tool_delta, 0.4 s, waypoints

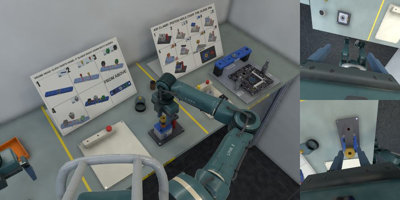R 59 889 667, 0 100 0, 66 0 -75, 40. L -359 659 271, 0 100 0, 82 0 57, 110. Base. Camera 1860, 0 76 65, 100 0 0

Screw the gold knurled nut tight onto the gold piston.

R500500500500500396500 L500500500
